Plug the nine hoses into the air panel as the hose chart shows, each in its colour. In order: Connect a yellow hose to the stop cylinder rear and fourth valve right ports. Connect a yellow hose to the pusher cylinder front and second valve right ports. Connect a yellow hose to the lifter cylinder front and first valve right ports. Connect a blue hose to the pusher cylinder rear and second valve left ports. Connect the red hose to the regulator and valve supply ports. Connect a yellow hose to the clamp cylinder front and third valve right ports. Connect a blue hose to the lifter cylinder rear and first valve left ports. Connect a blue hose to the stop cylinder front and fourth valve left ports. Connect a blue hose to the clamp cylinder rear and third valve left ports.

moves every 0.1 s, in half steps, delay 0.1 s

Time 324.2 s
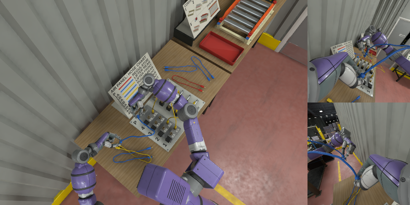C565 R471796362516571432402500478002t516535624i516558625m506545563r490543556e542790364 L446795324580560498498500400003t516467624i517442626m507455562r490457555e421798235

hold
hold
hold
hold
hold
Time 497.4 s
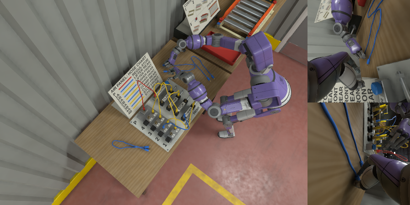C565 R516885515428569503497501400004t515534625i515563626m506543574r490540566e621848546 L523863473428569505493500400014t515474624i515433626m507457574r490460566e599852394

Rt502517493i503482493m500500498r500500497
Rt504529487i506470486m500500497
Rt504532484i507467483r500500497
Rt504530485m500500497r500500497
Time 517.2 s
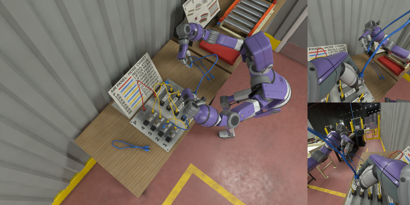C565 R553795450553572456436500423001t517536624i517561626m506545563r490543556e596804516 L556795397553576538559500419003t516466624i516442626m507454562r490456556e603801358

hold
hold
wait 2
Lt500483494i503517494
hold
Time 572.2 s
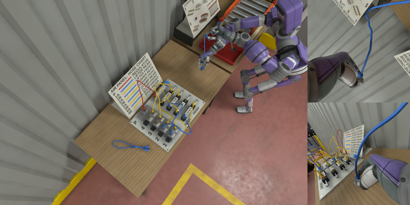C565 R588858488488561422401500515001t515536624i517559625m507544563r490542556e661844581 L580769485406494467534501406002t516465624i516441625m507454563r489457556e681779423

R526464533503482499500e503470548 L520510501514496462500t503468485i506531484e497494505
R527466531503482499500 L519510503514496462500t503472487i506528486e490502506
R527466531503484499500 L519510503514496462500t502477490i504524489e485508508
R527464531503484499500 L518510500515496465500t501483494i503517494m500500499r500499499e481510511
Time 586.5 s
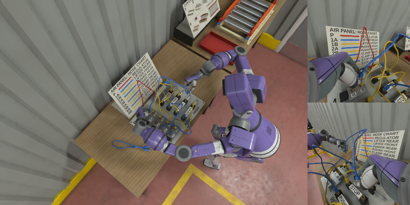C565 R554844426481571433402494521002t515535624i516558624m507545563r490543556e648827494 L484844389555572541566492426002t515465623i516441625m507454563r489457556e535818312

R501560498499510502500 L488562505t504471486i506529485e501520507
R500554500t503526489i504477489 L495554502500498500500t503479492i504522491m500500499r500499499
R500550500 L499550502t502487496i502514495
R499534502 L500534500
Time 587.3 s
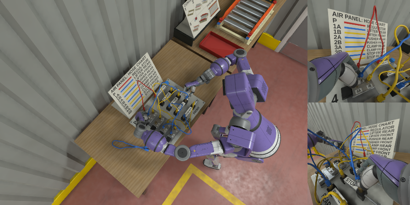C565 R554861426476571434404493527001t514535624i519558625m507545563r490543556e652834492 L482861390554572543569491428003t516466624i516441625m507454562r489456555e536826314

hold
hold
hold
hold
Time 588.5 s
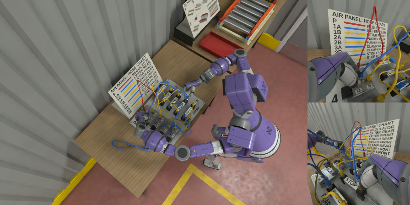C565 R554861426476571434404493527001t517535624i517559625m507545563r490543556e652833492 L482861390554572543569491428003t516466624i516441625m507454563r489456555e536826314

hold
hold
hold
hold
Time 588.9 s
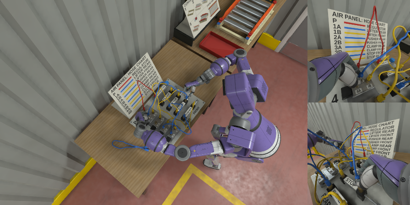C565 R554861426476571434404493527001t517535624i517559625m507545563r490543556e652833492 L482861390554572543569491428003t516466624i516441625m507454563r489456555e536826314

hold
hold
hold
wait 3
Lt501486495r500501501
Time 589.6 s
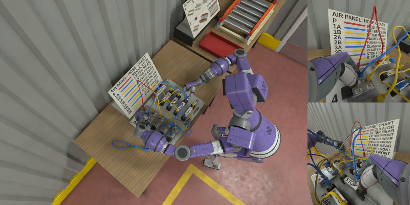C565 R554861426476571434404493527001t518535624i517559625m507545563r490543556e652833492 L482861390554572543569491428003t516466624i516441625m507454563r489456555e536826314

hold
hold
hold
hold
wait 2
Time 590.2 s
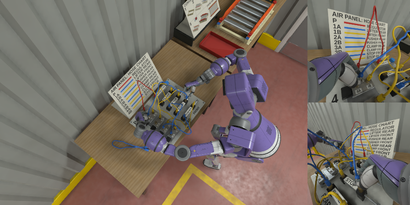C565 R554861426476571434404493527001t518535624i517559625m507545563r490543556e652833492 L482861390554572543569491428003t515466624i516441625m507454563r489457556e536826314

hold
hold
hold
Rt500524490
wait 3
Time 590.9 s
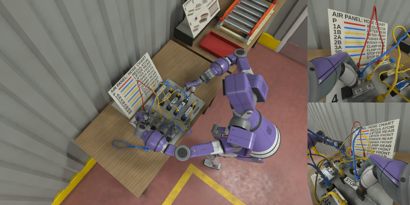C565 R554861426476571434404493527001t517535624i517559625m507545563r490543556e652833492 L482861390554572543569491428003t515466624i516441625m507454563r489457556e536826314

hold
hold
hold
hold
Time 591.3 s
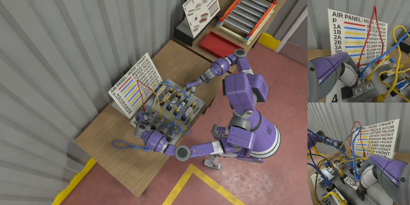C565 R554861426476571434404493527001t517535624i517559625m507545563r490543556e652833492 L482861390554572543569491428003t515466624i516441625m507454563r489457556e536826314

hold
hold
hold
hold
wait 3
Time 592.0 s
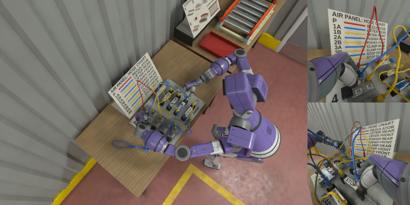C565 R554861426476571434404493527001t517536624i517559625m507545563r490543556e652833492 L482861390554572543569491428003t515466624i516441625m507454563r489457556e536826314

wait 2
L500502500503500499500
L501502498507500499500
L499504497513500500500
L499506497518498500500
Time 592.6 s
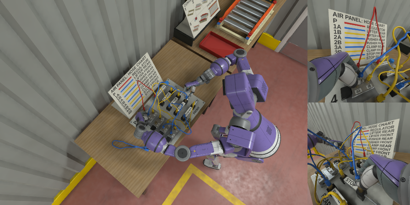C565 R554861426476571434404493527001t516536624i517559625m507545563r490543556e652833492 L482861390554570546569493428003t515466624i516441625m507454563r489457556e536826314

L499508497521498499500
L501506498521500499500
L501504498516500499500
L501504498512500499500
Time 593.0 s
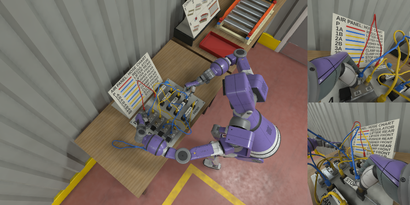C565 R554861426476571434404493527001t516536624i517559625m507545563r490543556e652833492 L482862390554563555569503428003t515466624i516441625m507454563r489457556e537831312

hold
hold
L499500502
hold
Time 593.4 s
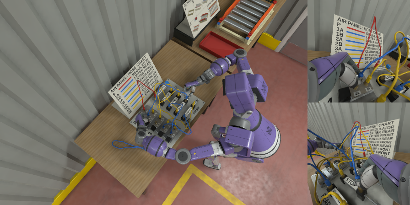C565 R554861426476571434404493527001t516536624i517559625m507545563r490543556e652833492 L482862390555561558570505428003t515466624i516441625m507454563r489457556e537833311

hold
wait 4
Lt500486495
hold
hold
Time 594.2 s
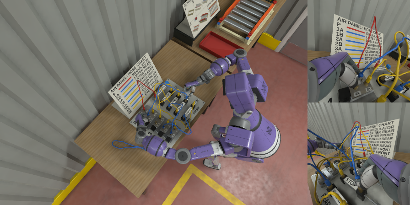C565 R554861426476571434404493527001t516536624i517559625m507545563r490543556e652833492 L482862390555561557569505428003t515466624i516441625m507454563r489457556e537833312

hold
hold
hold
hold
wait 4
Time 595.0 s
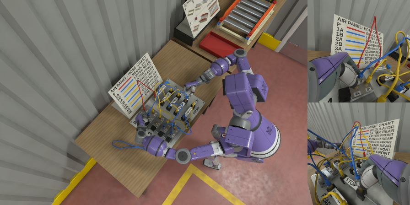C565 R554861426476571434404493527001t516536624i517559625m507545563r490543556e652833492 L482862390555561557570505428003t514466624i516441625m507454563r489457556e537833312

hold
hold
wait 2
R500502500 L500502500498500499500
R500506500 L502504501496500498500
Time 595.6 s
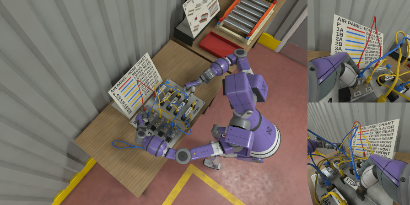C565 R554861426476571434404493527001t516536624i517559625m507545563r490543556e652833492 L482862390555561557570505428003t514466624i516441625m507454563r489457556e537833312

R499512502 L502504501493500496500
R499516502 L501506503492500494500
R499516502497500501500 L499508502t502486495
R500512500 L500512500496500498500
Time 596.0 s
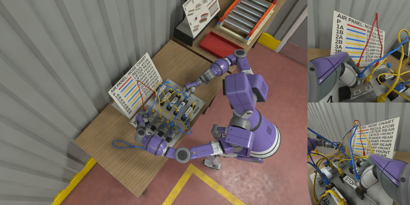C565 R554863426476571434404493527001t516536624i517559625m507545563r490543556e652834492 L482863390557562555570500428003t514466624i516441625m507454563r489457556e537832313

R500510500 L500510500
R500508500 L502508501
R500506500 L500506500
R499506502 L500504500
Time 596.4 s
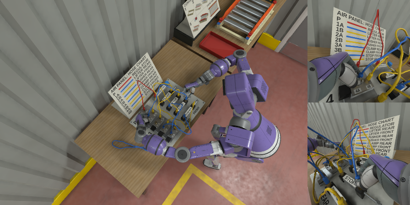C565 R554865426476570433404493527001t516536624i517559625m507545563r490543556e652835492 L482865391557562554570499428003t515466624i516441625m507454563r489457556e537833314

L500504500
hold
hold
Lt503482494i503518493
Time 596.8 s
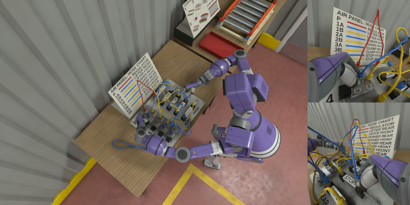C565 R553866426476570433404493527001t517536624i517559625m507545563r490543556e652835492 L482866391557562554570499428003t515466624i516441625m507454563r489457556e537833314

Rt502525489i504474487 Lt503478491i504522490
R500506500t502526489i504473487 L500504500t504476490i505524489
R500510500i505473486 L500508500t504474489i505526488
R500512500 L500510500t503477491i502523490
R499514502 L500512500t503475489i505525489
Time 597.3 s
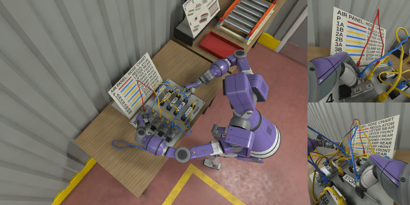C565 R553866426476570433404492527001t517536624i517559625m507545563r490543556e652836492 L482866391556562554570499428002t515465624i516442625m507454563r489457556e537833314

L498512499t503472487i505527487
Lt503473488
hold
Rt500527488i505474487
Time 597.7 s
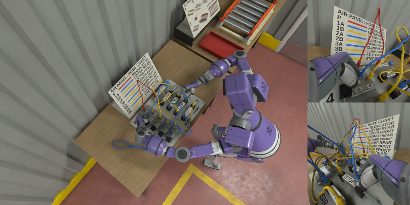C565 R553867426475570433404492527001t518535624i516558624m507545563r490543556e652836492 L482867390556562554570499428002t516465623i517442625m507454563r489457556e537834314

hold
hold
R500506500
R500504500t499514495i502486495 L502502501t501486495i502514495
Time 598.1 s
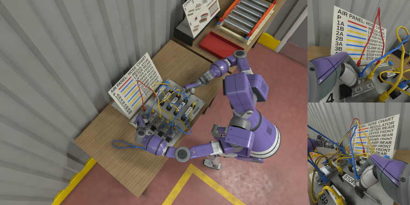C565 R553867426475570433404492527001t518535624i516559625m507545563r490543556e652836492 L482867390556562554570499428002t516465624i517442625m507454563r489457556e537834314

R500500500t500499500i499500500 L502498501t501500500i500501500
R500498500i500501500 L500496500t500501500i500499500
R500498500t500499500i500501500 Lt500501500i499499500
R500496500t500499500i500501500 L500496500t500501500i500498500
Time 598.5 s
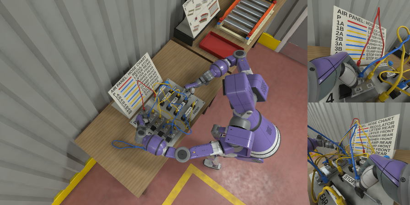C565 R553867426476570433404493527004t518533624i516560625m507545563r490543556e652836492 L482867390557562554570499428005t516467624i517440626m507454563r489457556e537834314

Rt500498500i500502500 L500494500t500502500i500498500
R500490500501500498500t500497500 L500488500t500503499i500497499
R500480500498500495500t500498500i500502500 L500480500
R498472499497500492500 L500476500502500501500t500502500i499498500m500501505r500502504
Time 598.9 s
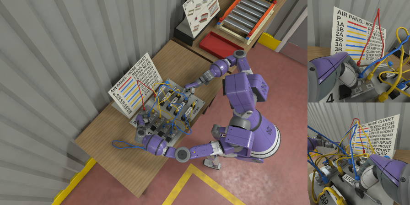C565 R553866426476570433404493527007t518532624i516563625m507545563r490543556e652836492 L482866390557562554570499428008t516469624i517438625m507454563r489457556e537833314

R500474500496500489500t499498500m500499505r500498504 L503474499m499501506r501503506
R501480498497500492500t498498500i499500500m500499506r500499505e491484505 L503480499m499500506r501502508
Ri499500500m500500506r500500506 Lt499500501i499500500m500500503e498490495
Rt498499500i499501500m500500503r500499506 Lm500500502r500500504
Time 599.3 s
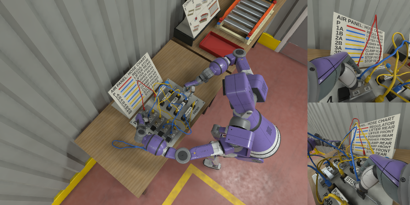C565 R553860426480570432404500527009t517530624i516564625m507544566r490541559e650833493 L482861390556562554570500428010t516471624i516435625m506455568r490460561e537831312

R500500500m499500502 Lm500500502
Rm499500502r500498504 Lm500500502
Lm500500502r500500501
Rm500500502 Lm500500502
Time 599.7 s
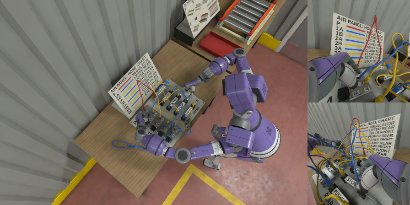C565 R553860426480570432404500527011t515529624i515565625m506544570r490540566e650832493 L483860390556562554570500428010t515471625i515435625m507456571r490460565e537830312

Rt499505500i500495500m500500504 Lt500494500i500505500m500501503
hold
Rt500505500
Rt500505500i500495500m500500501 Lt500495500i501505500
Rt500504500i500495500 Lt500495500i501505500
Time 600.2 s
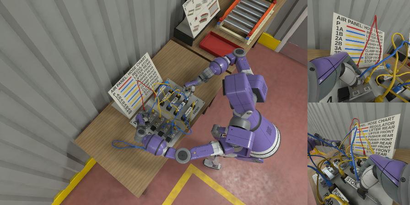C565 R553860426480570432404500527004t515533624i515561625m506544574r490540566e650832493 L483860390556562554570500428002t515466625i516440625m507457574r490460566e537831312

Rt500504500i501495500 Lt500495500i501505500
Rt500505500i501494500 Lt500495500i500505500
Ri501494500 Lt500494500i500506500
Rt500505500i501493499 Lt500492499i501507499
